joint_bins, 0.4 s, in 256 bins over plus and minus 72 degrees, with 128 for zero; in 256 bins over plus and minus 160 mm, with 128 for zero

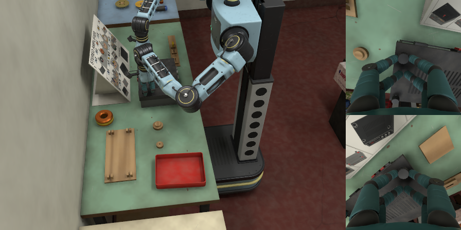R joints 90 38 -101 104 87 -79 -166, 453 -122 920, 0 0 -100, -61 -79 0, 19, tips 19 -17 131, 19 18 132, -19 8 129, -19 -8 129. L joints 56 31 -62 103 63 -104 161, 449 102 921, 0 0 -100, 16 -99 0, 19, tips 19 17 131, 19 -18 131, -19 -8 128, -19 9 128. Torso joints 720. Base. Camera 413 1321 2030, -4 -68 -73, -99 10 -4

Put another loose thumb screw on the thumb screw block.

128 128 128 128 128 128 128 9 128 127 128 128 130 129 128 130 129 128 126 128 128 128 128 128 128 128 128 49 128 134 129 127 120 130 128 127 127 128 129 127 128 128 128 128
